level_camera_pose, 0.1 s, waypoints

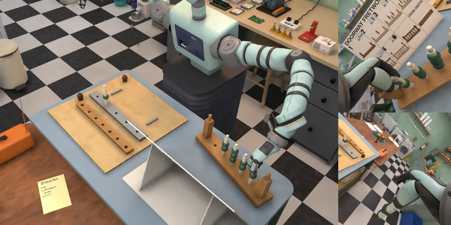R -333 700 1464, 0 100 0, -75 0 -66, 81, tips 13 -10 103, 18 89 104, 3 90 105. L 317 881 675, 1 100 0, 78 0 63, 11, tips 13 -26 105, 18 -50 106, 3 -50 105. Base. Camera 993, 2 69 73, 100 -4 0
R417675616500600500425500434081t500500500i500500500m500500500 L579720419501600500578500563011t500500500i500500500m500500500 B500500500

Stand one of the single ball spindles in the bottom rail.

L579721419500600500578500563012t500501500i500499500m501501500
